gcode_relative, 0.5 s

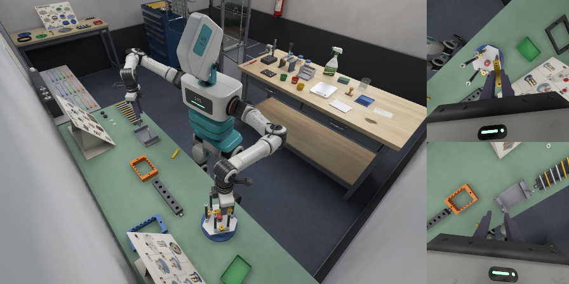R 355 -295 1111, 0 0 -100, -77 -64 0, 37. L 503 470 1094, 0 0 -100, 63 78 0, 15. Base. Camera 863 730 1935, -53 -46 -71, -65 76 0

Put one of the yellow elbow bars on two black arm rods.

T2 G91 G1 X0.2 Y0.7 Z-13.1 A0.0 B0.0 C0.0 S0.4
